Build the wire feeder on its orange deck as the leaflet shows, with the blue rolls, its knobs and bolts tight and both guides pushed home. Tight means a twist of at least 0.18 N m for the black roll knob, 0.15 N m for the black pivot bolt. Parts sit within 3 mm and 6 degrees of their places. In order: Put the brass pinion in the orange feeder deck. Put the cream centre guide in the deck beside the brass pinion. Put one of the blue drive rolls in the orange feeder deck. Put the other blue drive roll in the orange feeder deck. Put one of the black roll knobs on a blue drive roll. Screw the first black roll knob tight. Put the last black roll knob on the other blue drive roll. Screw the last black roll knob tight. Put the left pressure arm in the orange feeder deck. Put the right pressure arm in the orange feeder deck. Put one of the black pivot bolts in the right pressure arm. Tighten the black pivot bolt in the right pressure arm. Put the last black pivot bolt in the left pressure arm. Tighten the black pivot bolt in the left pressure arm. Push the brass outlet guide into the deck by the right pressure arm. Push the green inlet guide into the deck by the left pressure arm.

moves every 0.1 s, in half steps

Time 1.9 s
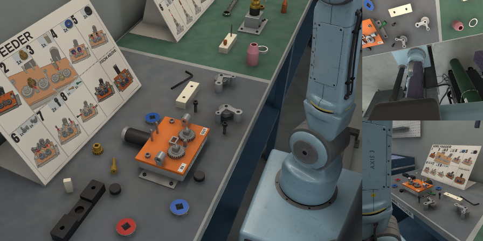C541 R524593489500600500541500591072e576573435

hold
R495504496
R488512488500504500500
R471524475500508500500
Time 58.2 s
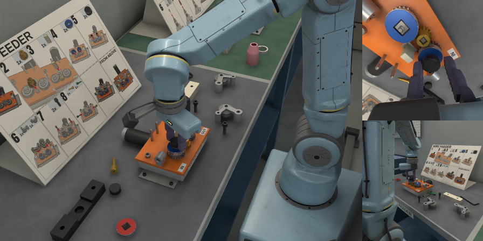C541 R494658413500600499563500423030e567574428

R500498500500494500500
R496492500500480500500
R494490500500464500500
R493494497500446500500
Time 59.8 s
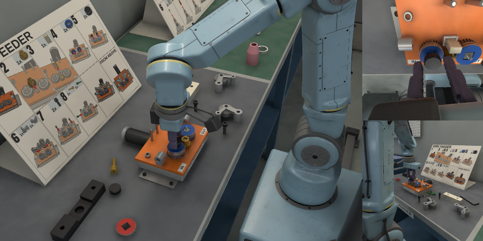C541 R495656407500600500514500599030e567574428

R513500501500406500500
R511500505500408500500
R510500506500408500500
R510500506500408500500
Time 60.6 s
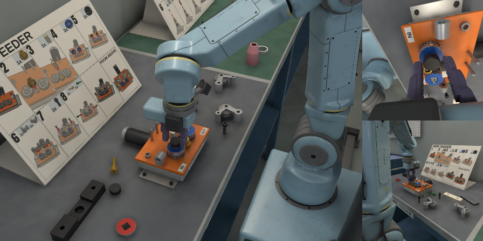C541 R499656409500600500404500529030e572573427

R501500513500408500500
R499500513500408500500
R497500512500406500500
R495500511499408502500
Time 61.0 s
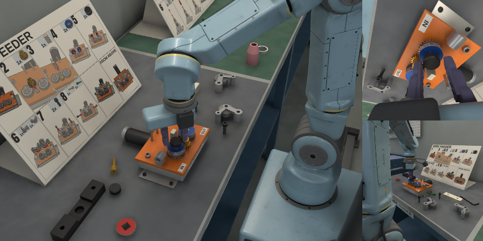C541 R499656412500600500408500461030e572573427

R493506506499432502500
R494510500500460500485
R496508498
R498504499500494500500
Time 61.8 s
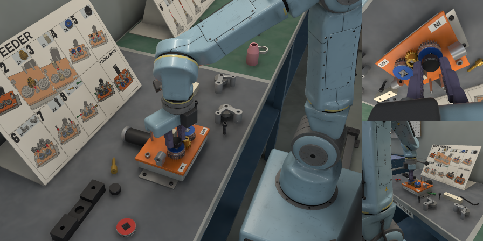C541 R498657413500600500422500437024e571573427

R501504492500576500500
R502504490500588500500
R500504489500596500500
R498504488500598500500
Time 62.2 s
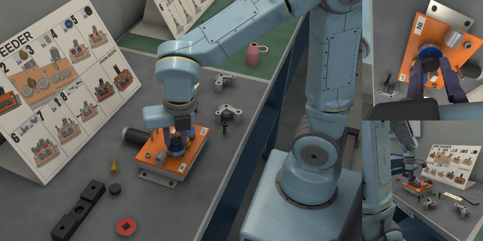C541 R499657411500600500400500494024e571573427

R496504490500598500500
R494504489500596500500
R493504491500596500500
R490504492500596500500
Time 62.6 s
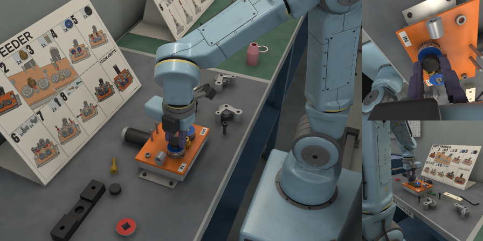C541 R498657409500600500421500561024e570573427

R490504492500598500500
R490504494500596500500
R489504495498598499500e485502511
R488504497498598499500
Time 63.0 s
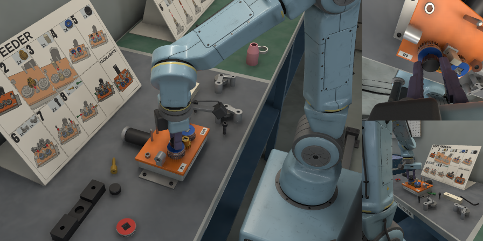C541 R496657408500600500480500598024e568574428

R487504499500598500500
R488504502500600500500
R488504504499602502500
R490504504499604502500
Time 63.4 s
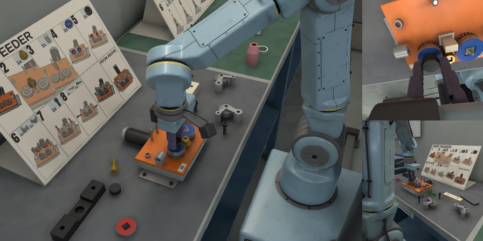C541 R494657408500600500551500586024e566574429

R491504507498604499500
R492504508498606499500
R494502510500606500500
R495502511500604500500
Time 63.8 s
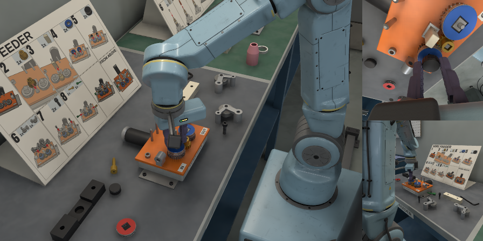C541 R493657410500600500597500526024e565574429

R498502510499606502500
R500502511499606502500
R502502510500600500500
R505502509500594500500
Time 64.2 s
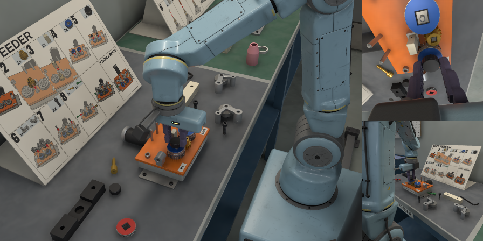C541 R493658412500600500588500452024e566574428

R504502506500572500500
R503502503500544500500
R499502502500522500500
R499502502500510500500
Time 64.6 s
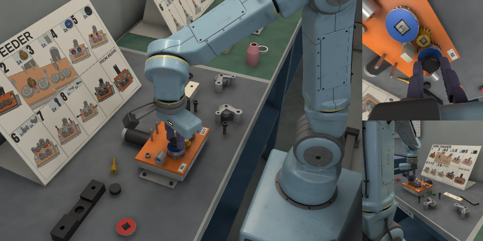C541 R494658413500600500564500423024e567574428

hold
hold
R500500500500500500500
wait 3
R500500500500500500515
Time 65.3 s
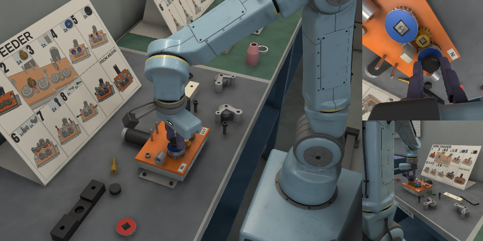C541 R494658413500600500563500423024e567574428

R500500500500500500507
hold
hold
hold
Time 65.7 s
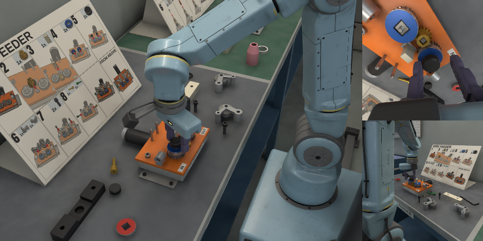C541 R494658413500600500563500423039e567574428

hold
hold
hold
R500498500500496500500
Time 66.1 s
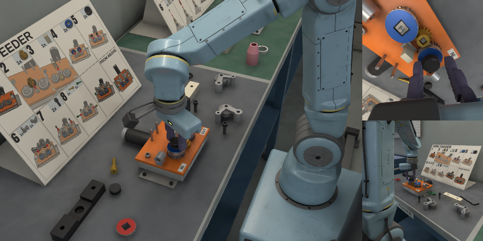C541 R494658413500600500564500423031e567574428

R496494500500486500500
R494490500500472500500
R493494497500452500500
R494498493500434500500
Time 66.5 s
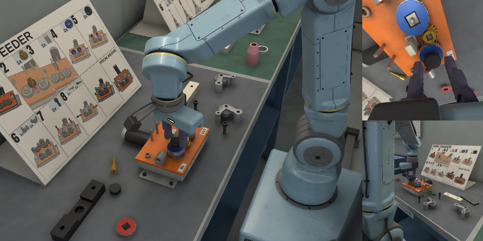C541 R492656413500600500582500443031e566574428

R495502491500416500500
R496500488500402500500
R499500487500398500500
R501500487500396500500
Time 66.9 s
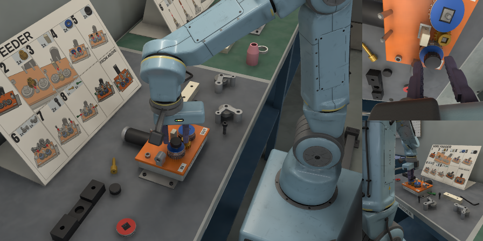C541 R492656410500600500599500512031e565574428

R503500488500398500500
R505500487500396500500
R509500489500396500500
R509500493500402500500
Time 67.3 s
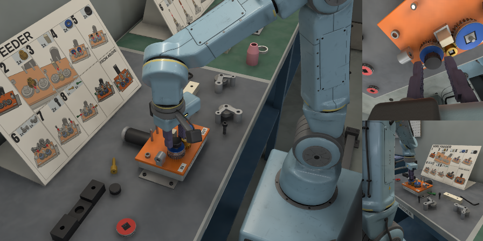C541 R493656408500600500563500578031e565574428

R511500494500402500500
R513500495500400500500
R512500496499402502500
R513500501499402502500
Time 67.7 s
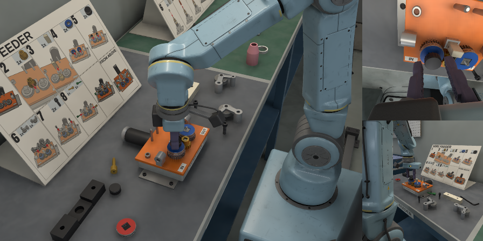C541 R496656407500600499493501600031e568574428

R512500503500404500500
R511500505500406500500
R510500506500406500500
R510498508502406501500
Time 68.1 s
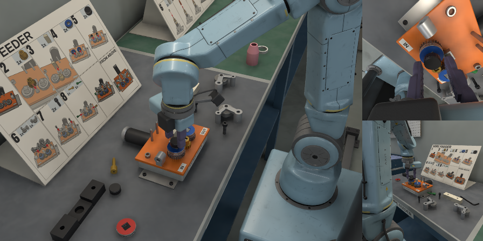C541 R498656408500600500429501571031e570573427

R505500509500408500500
R504500510500408500500
R504500512499408502500
R504500512499408502500
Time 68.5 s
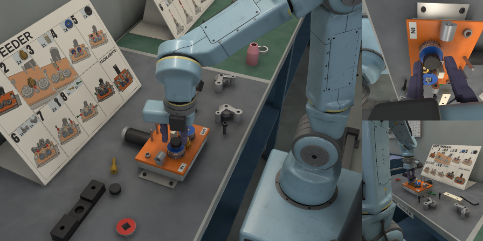C541 R499656410500600500400500509031e572573426

R501500513500404500500
R497500512500406500500
R494502508500414500500
R493508506500438500500
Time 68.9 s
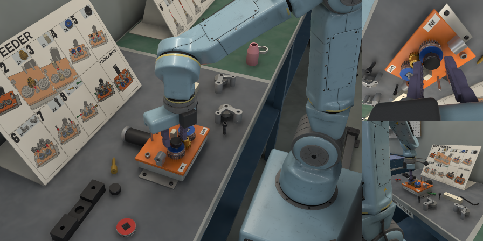C541 R498657412500600500416500446031e572573427

R495512502500466500484
R497508501500486500500
hold
hold
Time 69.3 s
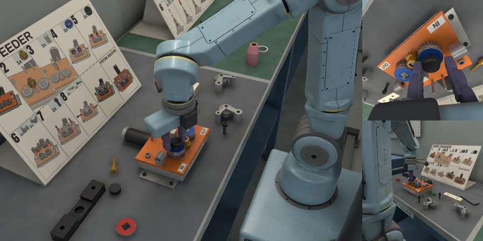C541 R498658413500600500422500438031e571573427

hold
hold
hold
hold
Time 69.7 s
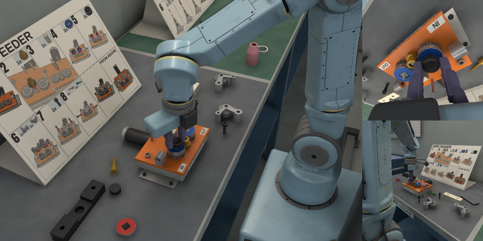C541 R498658413500600500422500438024e571573427

R501500498500508500500
R502500496500536500500
R502500494500562500500
R501500492500580500500
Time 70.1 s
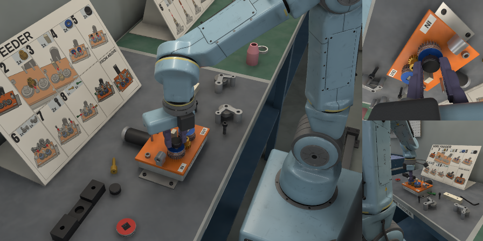C541 R498658412500600500406500467024e571573427

R500500489500588500500
R498500488500592500500
R498500490500594500500
R496500490500594500500
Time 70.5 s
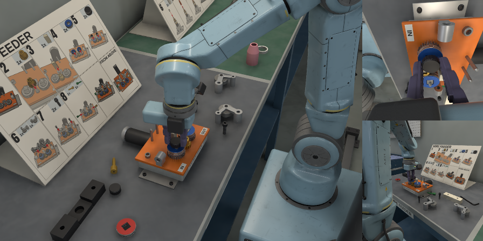C541 R499658410500600500406500534024e571573427

R493500491500594500500
R492500492500594500500
R490500494500594500500
R490500494500596500500
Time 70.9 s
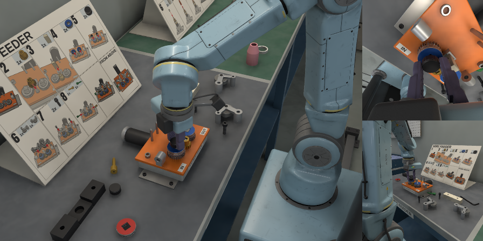C541 R497658408500600500451500587024e569573427

R489500495500598500500
R488500497500598500500
R489500500500596500500
R488500502500596500500
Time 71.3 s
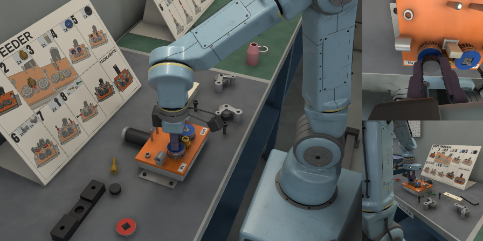C541 R495658408500600500522500598024e567574427

R488500504500596500500
R489500506500600500500
R490500509500600500500
R492500510500602500500
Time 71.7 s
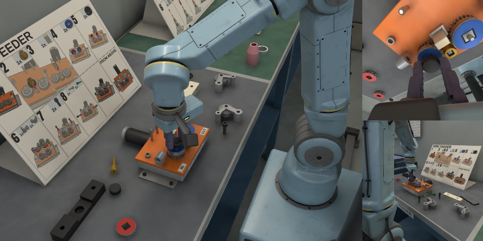C541 R493658409500600500583500556024e565574428

R494500510500602500500
R495500511500600500500
R497500512500600500500
R500500511500600500500
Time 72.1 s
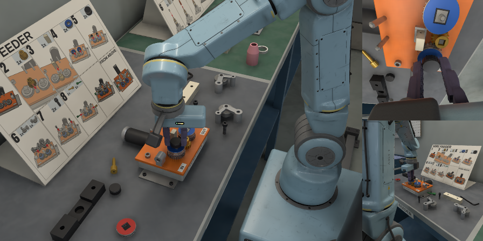C541 R493658411500600500599500484024e565574428

R502500512500602500500
R502500510500598500500
R503500508500578500500
R502500505500552500500
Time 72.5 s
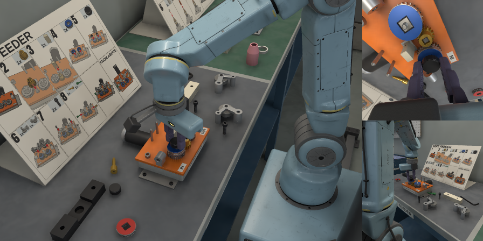C541 R493658413500600500569500428024e566574427

R501500503500528500500
hold
hold
R497500501500500500514
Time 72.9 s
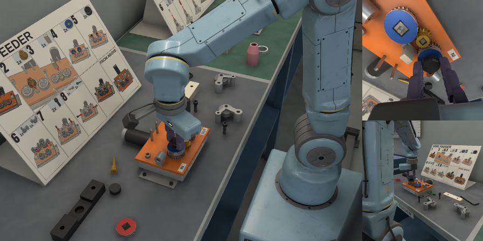C541 R494658413500600500563500422025e567574427

R497500501500500500507
R500500500
R500496500500490500500
R496488500500476500500
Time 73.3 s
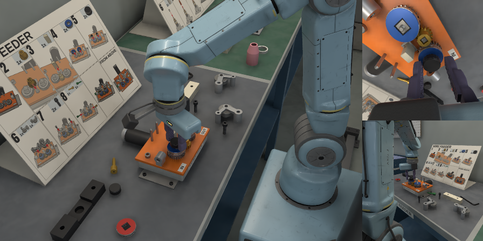C541 R493657413500600500567500426031e567574427

R494488500500460500500
R493494495500444500500
R495500491500426500500
R496500490500408500500
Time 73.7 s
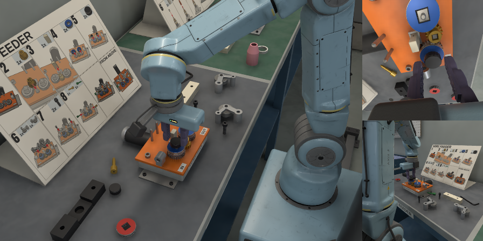C541 R492656412500600500593500464031e566574427

R498500488500398500500
R499500487500396500500
R504500486500396500500
R505500487500398500500e500500506
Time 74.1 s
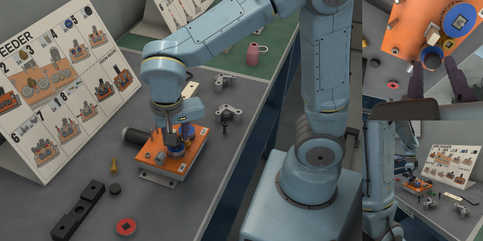C541 R492656409500600500591500541031e565574427

R507500488500398500500
R509500493500400500500
R512500492500400500500
R510500496500400500500
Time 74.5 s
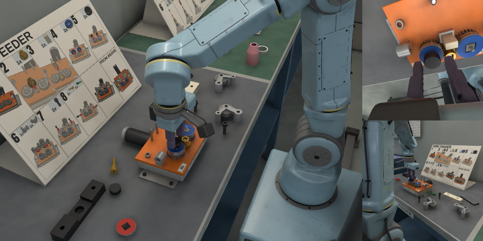C541 R494656407500600500538500592031e566574428

R512500498500400500500
R513500499500402500500
R513500499500402500500
R512500503500404500500
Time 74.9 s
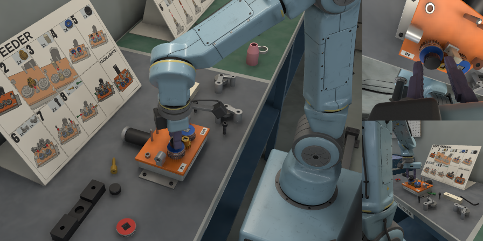C541 R497656407501600500465501594031e569573427

R510500506499406502500
R510500508499406502500
R507500509500404500500
R507498509502408501500
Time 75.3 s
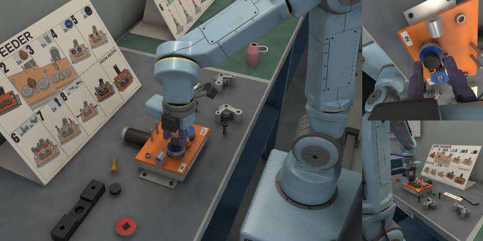C541 R499656409500600500413501549031e571573427

R504500510500408500500
R504500512500408500500
R499500513500408500500
R499500513499408502500
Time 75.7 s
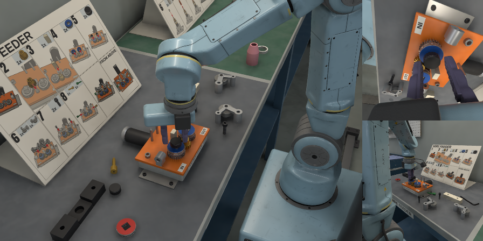C541 R499656411500600500402500482031e572573426

R496504509500420500500
R496510505500444500500
R496512500500470500484
hold
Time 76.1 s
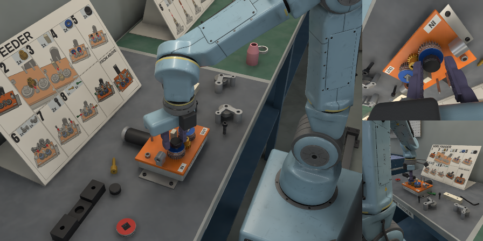C541 R498658412500600500414500448029e571573427

hold
hold
hold
hold
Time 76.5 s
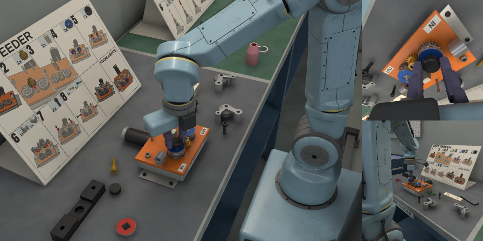C541 R498658412500600500414500449025e571573427

R500500500500512500500
R502500496500540500500
R500500494500566500500
R501500492500582500500
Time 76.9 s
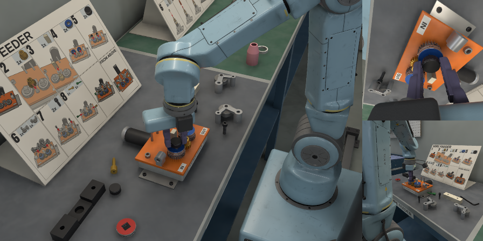C541 R499658411500600500402500481025e571573427

R500500489500592500500
R498500490500596500500
R496500490500594500500
R495500491500596500500
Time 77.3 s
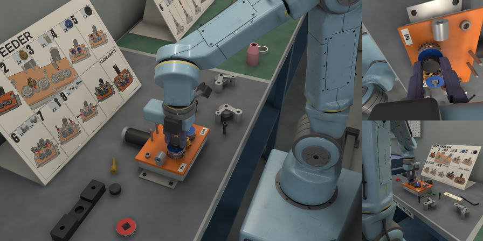C541 R498658409500600500413500550025e570573427

R492500492500596500500
R492500494500594500500
R491500496500594500500
R489500495500594500500
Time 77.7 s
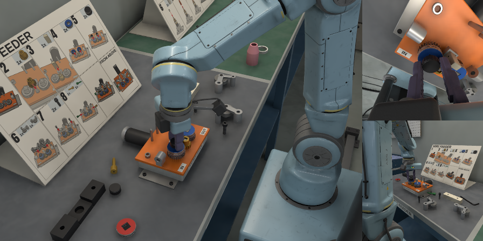C541 R497658408500600500467500594025e569573427

R488500497500596500500
R489500500500598500500
R488500502500598500500
R490500504500600500500
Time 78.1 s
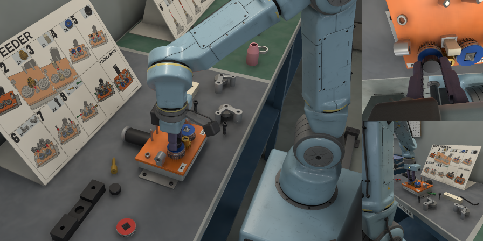C541 R494658408500600500538500592025e567574428

R489500506500600500500
R491500507500602500500
R492500510500602500500
R494502510500604500500
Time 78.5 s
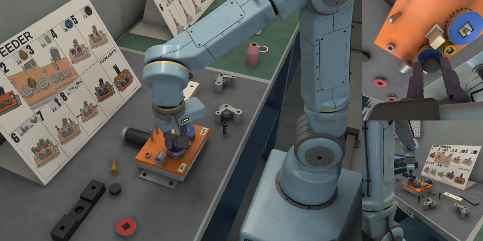C541 R493658409500600500592500540025e565574428

R495502511500604500500
R499502513500604500500
R500502511500602500500
R502502510500600500500
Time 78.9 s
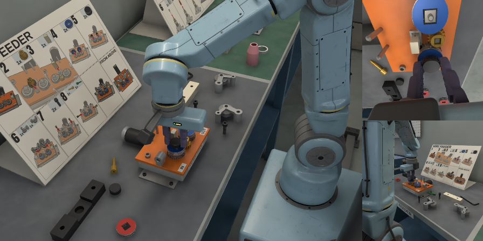C541 R493658412500600500593500465025e565574427

R504502510500598500500
R504502506500580500500
R503502503500550500500
R501502503500524500500
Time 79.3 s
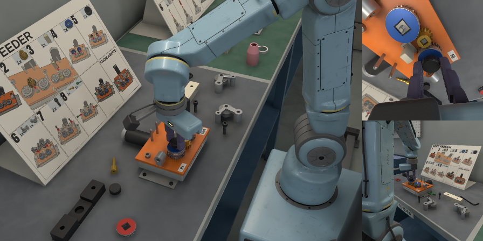C541 R494658413500600500565500424025e567574427

R500502500500510500500
hold
hold
R500500500500500500500
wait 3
R500500500500500500515
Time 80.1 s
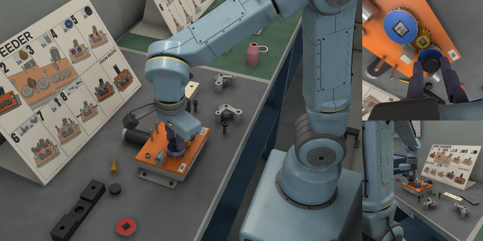C541 R494658413500600500563500422025e567574427

R500500500500500500506
hold
hold
R500500500500498500500
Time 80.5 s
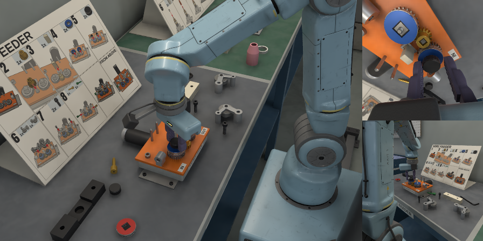C541 R494658413500600500563500422031e567574427

R498494499500486500500
R494488500500472500500
R494490498500454500500
R493496495500438500500
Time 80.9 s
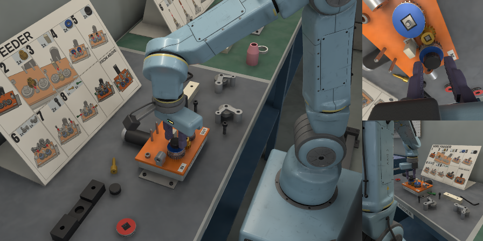C541 R493657413500600500577500436031e567574427

R495498491500418500500
R496500488500404500500
R499500487500396500500
R499500487500394500500
